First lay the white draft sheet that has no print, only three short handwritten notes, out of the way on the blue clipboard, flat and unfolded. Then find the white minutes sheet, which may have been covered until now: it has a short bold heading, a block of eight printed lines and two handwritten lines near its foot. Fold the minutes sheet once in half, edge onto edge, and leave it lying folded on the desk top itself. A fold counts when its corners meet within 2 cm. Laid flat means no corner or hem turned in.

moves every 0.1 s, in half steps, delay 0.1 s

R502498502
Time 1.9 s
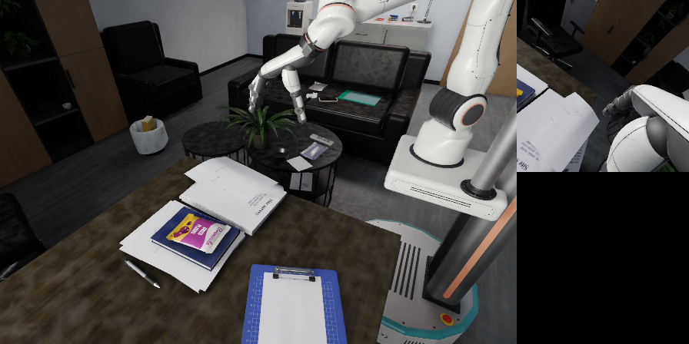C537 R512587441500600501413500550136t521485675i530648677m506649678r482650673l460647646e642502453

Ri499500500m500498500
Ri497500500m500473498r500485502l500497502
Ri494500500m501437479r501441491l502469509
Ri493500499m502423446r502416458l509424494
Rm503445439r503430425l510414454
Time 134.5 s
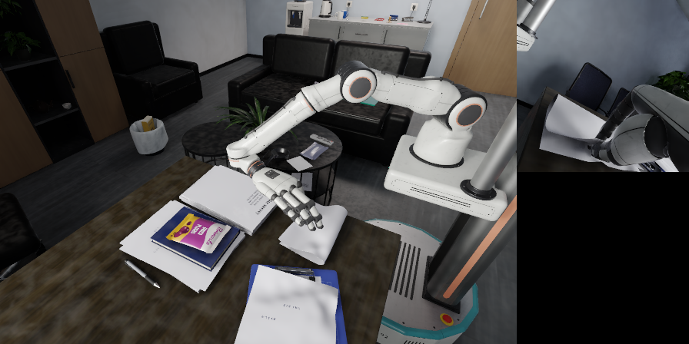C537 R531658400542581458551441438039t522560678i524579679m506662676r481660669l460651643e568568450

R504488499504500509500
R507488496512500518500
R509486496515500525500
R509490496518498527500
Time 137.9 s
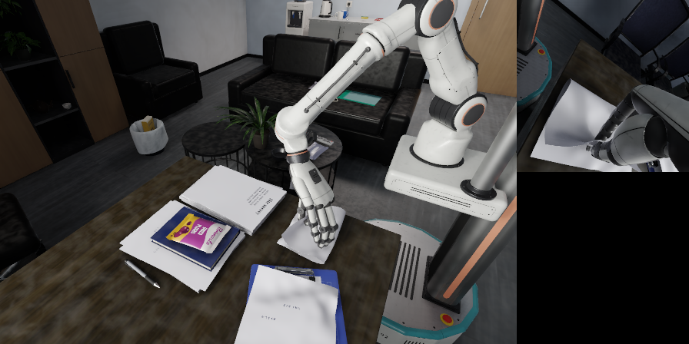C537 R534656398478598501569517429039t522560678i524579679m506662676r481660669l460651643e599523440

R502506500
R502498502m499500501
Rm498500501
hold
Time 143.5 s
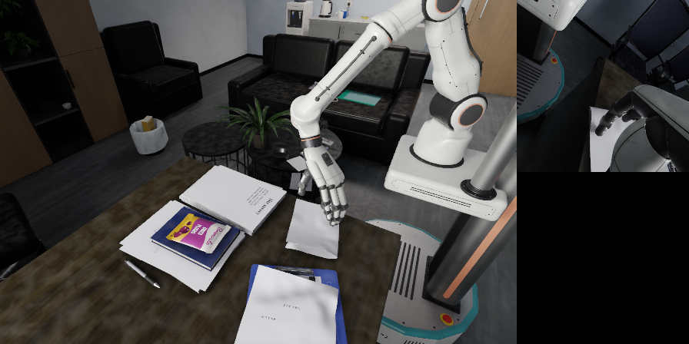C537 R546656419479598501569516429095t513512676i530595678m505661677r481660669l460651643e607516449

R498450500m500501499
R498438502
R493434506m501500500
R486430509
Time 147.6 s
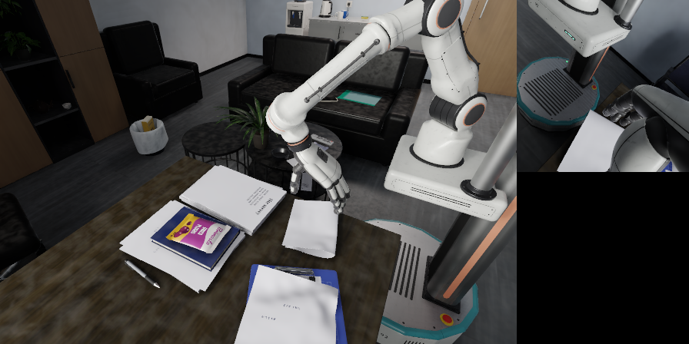C537 R540643412486598514595517474115t513512676i530648677m506649678r482650673l460651643e600522437

R500532502
R502532502
R502528502
R502524502
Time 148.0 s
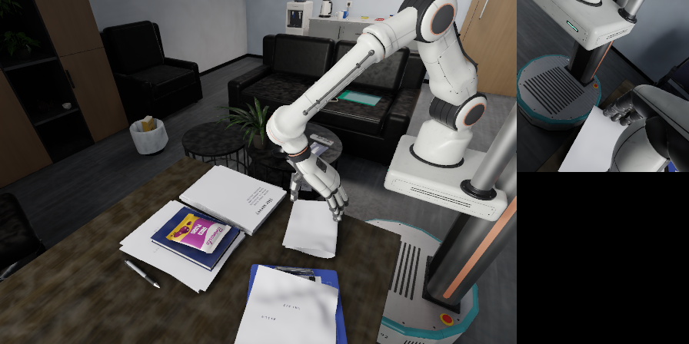C537 R540650412486598513595517474115t513512676i530647677m506649678r482650673l460651643e597525436

R502518502
R502512500
R499506496
R497502495
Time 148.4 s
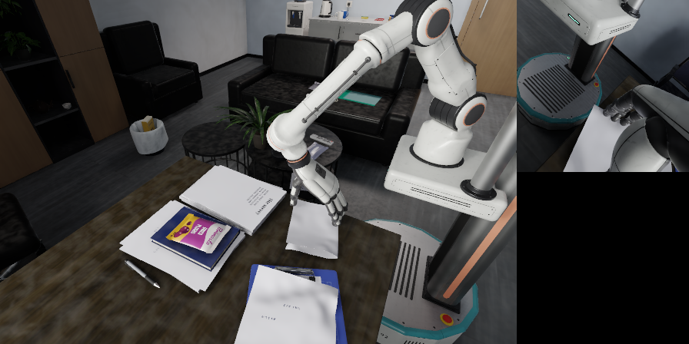C537 R541655412486598513595517474115t513512676i530647677m506649678r482650673l460651643e596527435

R494502489m499500500
R493502485m498500500
R492500483m497499501
R493500485
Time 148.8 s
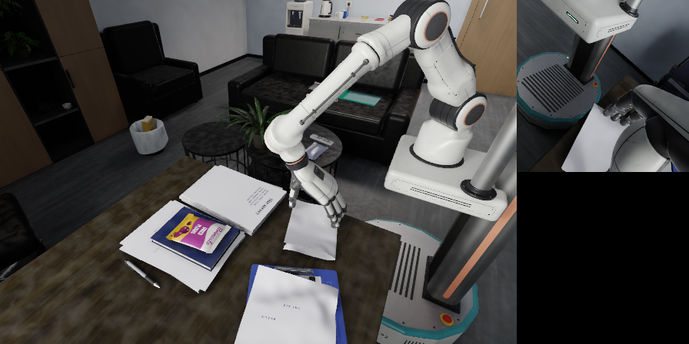C537 R539656410487598513595516474115t513512676i530647677m506650677r482650673l460651643e594528434

R498500490m497498501
Rm499498501
Rm500498501
R500502500m502499500
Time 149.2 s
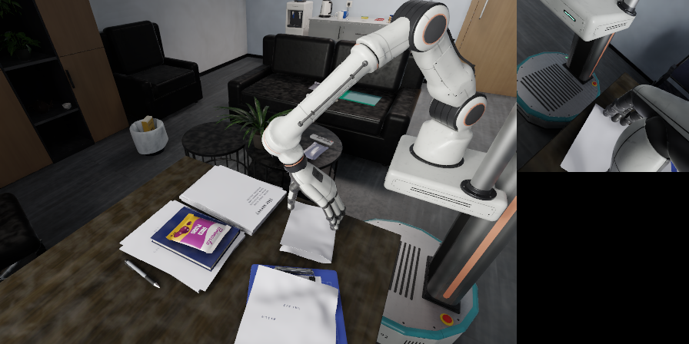C537 R538655408487598513595516474114t513512676i530647677m504649678r482650673l460651643e594529433

R500498500m503500500
R502486500m504500499
R502472500501502504500m502500499
R502462500m499501500
R502458500500500502500
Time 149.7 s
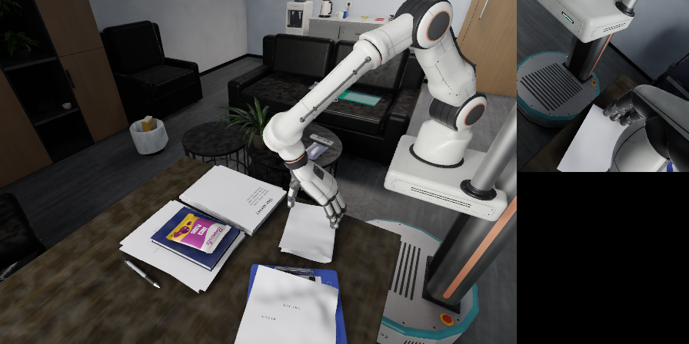C537 R538652408485598513595518473114t513512676i530647677m508649677r482650673l460651643e595528434

R499454496
R496452489m499500500
R492464471
R488478453
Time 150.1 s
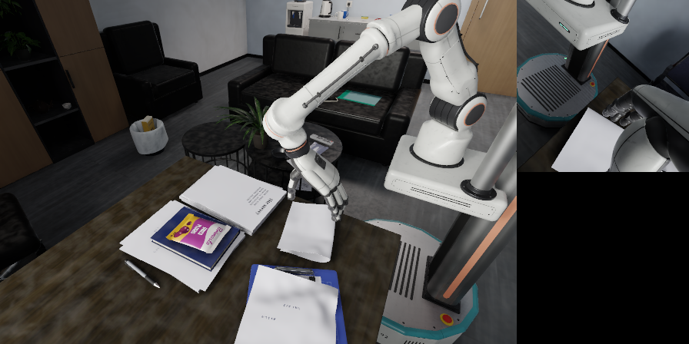C537 R537642406485598513595518474115t513512676i530647677m506650678r482650673l460651643e599524434

R483494438
R481500426
R478504423
R481502430
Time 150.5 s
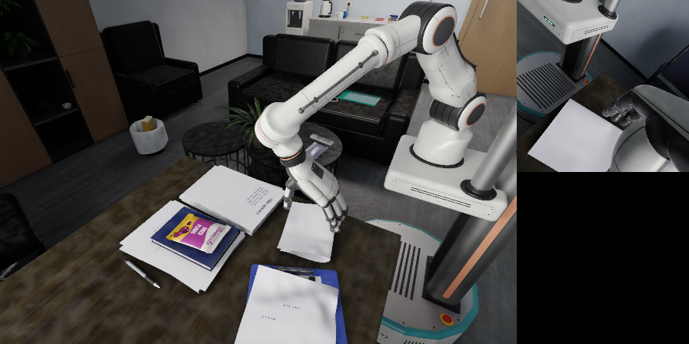C537 R533641394485598513595518474115t513512676i530647677m506650678r482650673l460651643e595530428

R491502459
hold
R500498502
hold
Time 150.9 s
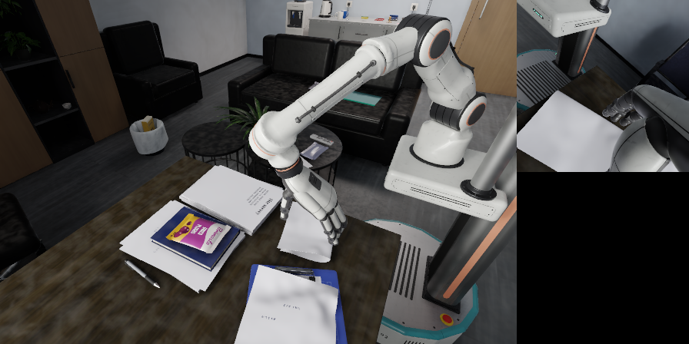C537 R531641384485598514595518474115t513512676i530647677m506650678r482650673l460651643e592535423

R500502502
R498516502
R497528505
R499532504
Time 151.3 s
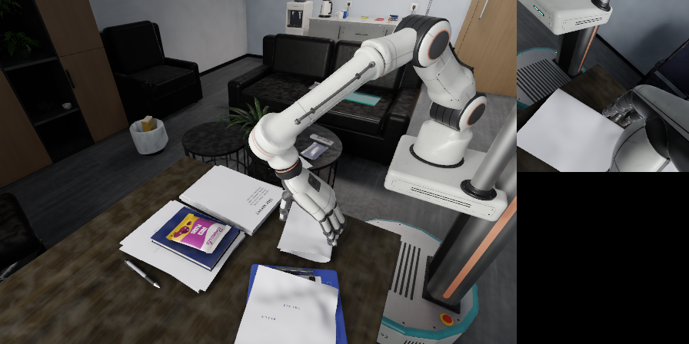C537 R530644384485598513595518474115t513512676i530647677m506650678r482650673l460651643e592536423

R502528502
R504524501498498500500
R506524501
R506524501
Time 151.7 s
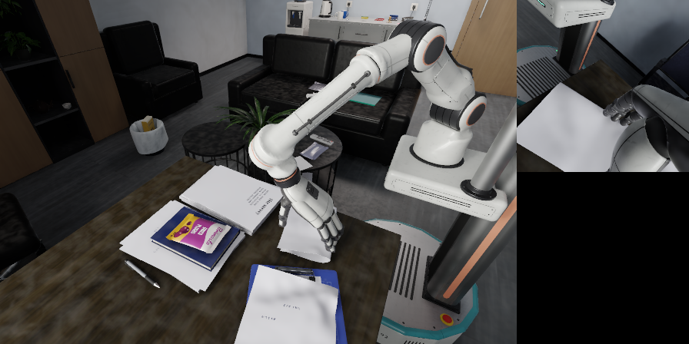C537 R530650384485598513595518474115t513512676i530647677m506650678r482650673l460651643e590538423

R506522499
R504518499
R504512501
R502504502
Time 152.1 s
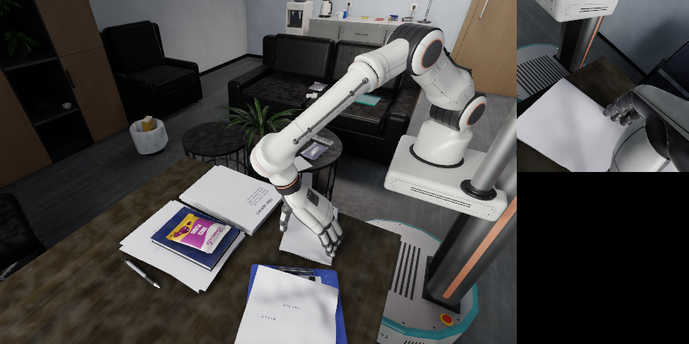C537 R531655384485598513595518474115t513512676i530647677m506649678r482650673l460651643e589540422

R502502502
hold
hold
hold
R502486502m500502500
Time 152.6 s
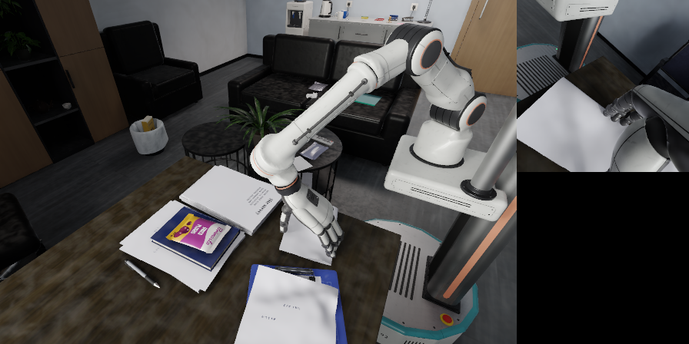C537 R531655384486598512595517474114t513512676i530647677m506649678r482650673l460651643e589540422

R502470502
R500452500m500501500
R500444500m500499500
R498434502
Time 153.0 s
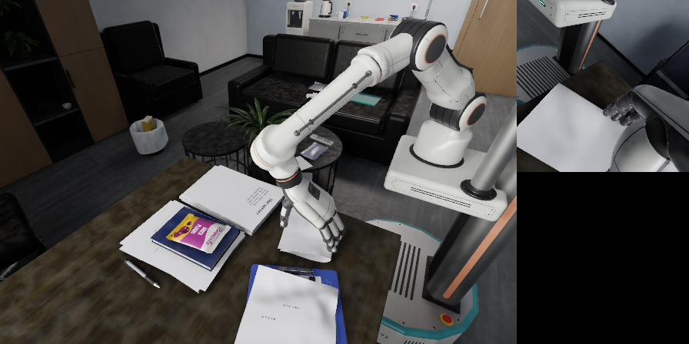C537 R531648384485598512595518474115t513512676i530647677m506650678r482650673l460651643e591537423

R495422503
R481410506
R468406511
R460404514
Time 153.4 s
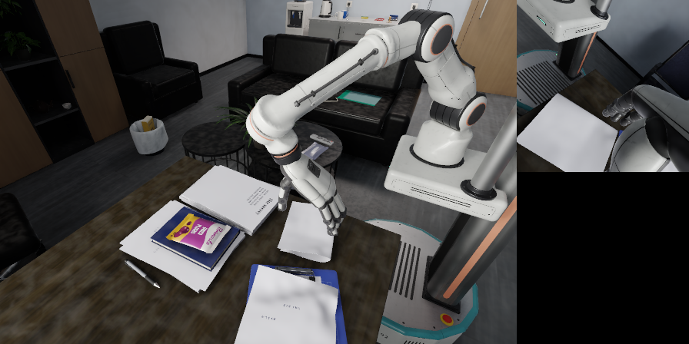C537 R528631385484598512595518474115t513512676i530647677m506649678r482650673l460651643e594533425

R456404515
R458406513
R460412512
R475446509
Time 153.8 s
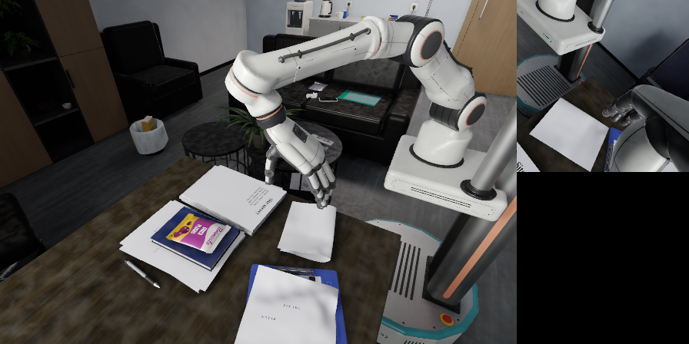C537 R519610387485598511595517474115t513512676i530647677m506649678r482650673l460651643e590536426

R491484506
hold
hold
hold
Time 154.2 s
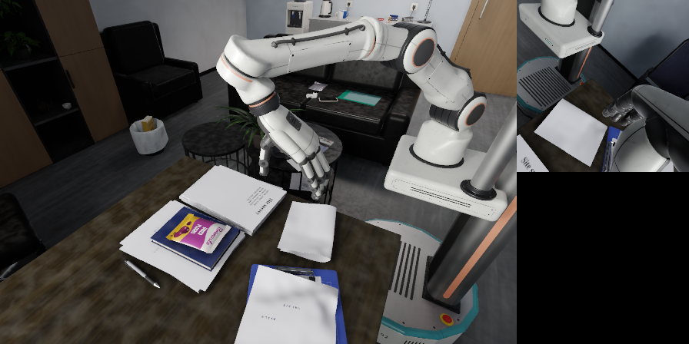C537 R516606388485598512595518474115t513512676i530647677m506649678r482650673l460651643e587540426

hold
hold
hold
hold
